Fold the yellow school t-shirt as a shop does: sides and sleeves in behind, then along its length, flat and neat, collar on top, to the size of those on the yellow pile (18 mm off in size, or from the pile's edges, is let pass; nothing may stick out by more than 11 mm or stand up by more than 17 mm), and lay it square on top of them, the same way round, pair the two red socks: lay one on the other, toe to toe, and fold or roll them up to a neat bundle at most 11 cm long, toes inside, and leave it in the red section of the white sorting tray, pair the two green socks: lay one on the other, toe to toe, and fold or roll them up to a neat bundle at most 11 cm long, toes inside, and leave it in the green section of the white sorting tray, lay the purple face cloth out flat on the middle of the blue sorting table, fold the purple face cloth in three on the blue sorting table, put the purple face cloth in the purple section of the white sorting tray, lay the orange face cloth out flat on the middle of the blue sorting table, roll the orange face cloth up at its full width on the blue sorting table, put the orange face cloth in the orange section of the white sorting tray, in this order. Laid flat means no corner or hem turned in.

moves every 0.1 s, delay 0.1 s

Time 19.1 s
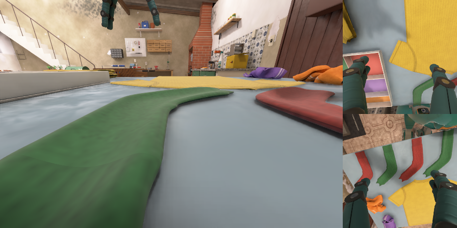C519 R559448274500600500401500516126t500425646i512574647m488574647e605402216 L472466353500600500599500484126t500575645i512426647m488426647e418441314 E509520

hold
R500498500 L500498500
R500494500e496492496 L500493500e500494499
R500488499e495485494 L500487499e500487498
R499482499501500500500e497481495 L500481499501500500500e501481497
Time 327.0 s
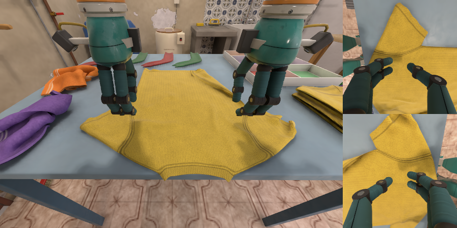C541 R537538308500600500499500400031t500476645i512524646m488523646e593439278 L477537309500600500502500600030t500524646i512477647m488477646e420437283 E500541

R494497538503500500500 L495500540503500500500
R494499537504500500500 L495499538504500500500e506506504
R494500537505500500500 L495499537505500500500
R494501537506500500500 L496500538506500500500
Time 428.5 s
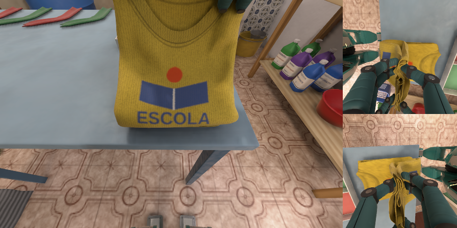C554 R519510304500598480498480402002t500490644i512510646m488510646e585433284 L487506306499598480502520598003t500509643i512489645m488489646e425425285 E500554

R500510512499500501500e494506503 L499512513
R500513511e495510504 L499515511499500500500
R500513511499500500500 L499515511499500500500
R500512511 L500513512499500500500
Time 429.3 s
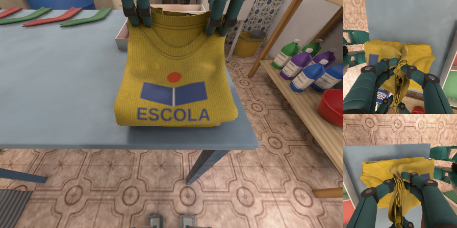C554 R519521314499597476499476403002t500490644i512510646m488510646e580443288 L487519317499597476502524597003t500509643i512489645m488489646e430436290 E500554

R499513511499500500500 L499515511499500500500
R499513511499500500500 L499514512499500500500
R499511512499500500500 L499513512499500500500
R499511512498500500500 L500512513499500500500
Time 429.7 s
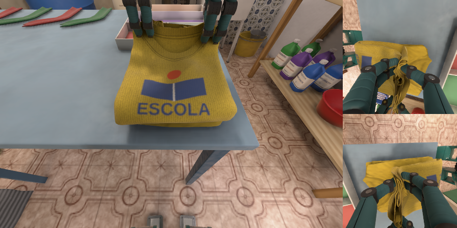C554 R519526319499597474499474403002t500490644i512510646m488510646e576447290 L487525322499597474502526597003t500509643i512489645m488489646e434443292 E500554

R500511512 L500513513499500500500
R500512512499500500500 L500513513498500500500
R500512512499500500500 L500512512
R500510510499500500500 L500511510499500500500
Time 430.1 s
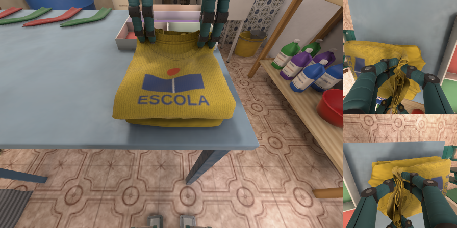C554 R519531323499596472499472404002t500490644i512510646m488510646e572451291 L487530327499596472502528596003t500509643i512489645m488489646e437448293 E500554

R499507508499500500500 L499509509499500500500
R499506507 L499506507
R500505505 L500504505
L500503503500500500500
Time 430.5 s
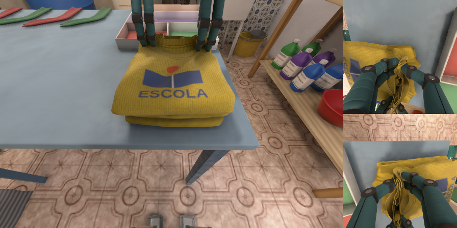C554 R519534327499596470499470404003t500490645i512510646m488510646e568455292 L486533330499596470502530596003t500509643i512489645m488489646e441453293 E500554

hold
hold
hold
R501501502 L500500501
R502501504 L501501502
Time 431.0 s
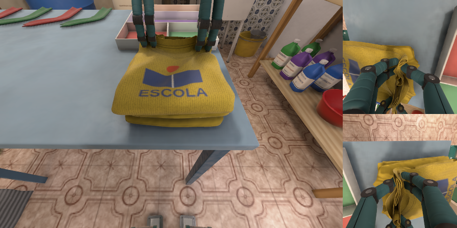C554 R519534327499596471499471404003t500490645i512510646m488510646e568456292 L486533331499596470502530595003t500509643i512489645m488489646e442454293 E500554

R502502505 L502503504
R502502506500500499500 L502503505
R501502506 L501503506
R501502506 L500502506500499500500
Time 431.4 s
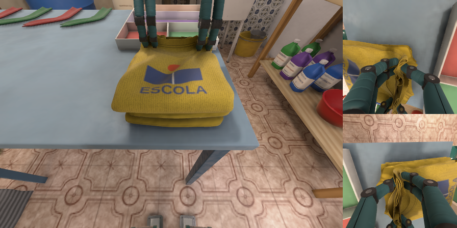C554 R520535329500596470499470405003t500490645i512510646m488510646e566457292 L487535333499595470502530595003t500510643i512489645m488489646e445456293 E500554

R501503507500501500500 L500502506
R501503507 L500503506
R500503506 L500503506
R500502505 L500502505
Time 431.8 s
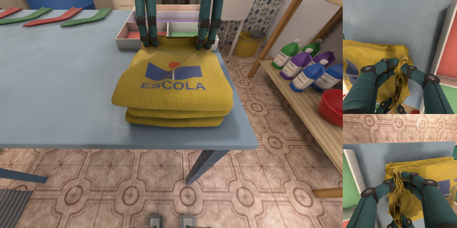C554 R520535332500595470498470405004t500490645i512510646m488511646e564459293 L487535335499595470501530595003t500510643i512489645m488489646e448459293 E500554

R500502505 L500502505501500500500
R500502504 L500502504
L500502503
hold
